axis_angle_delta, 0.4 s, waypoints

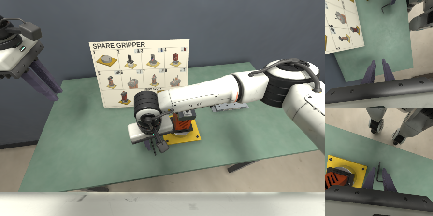R 332 36 841, 0 0 -100, -31 95 0, 26. L 435 348 1033, 0 0 -100, -100 -6 0, 24. Base. Head 0 54. Camera 143 0 1359, 58 0 -81, 0 -100 0

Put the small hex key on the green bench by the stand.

right position: -0.1 0.0 7.8; rotation: -0.56 0.82 0.11 0.1
left position: 0.0 0.0 0.0
base: 0.0 0.0 0.0
head: 0.1 -0.1
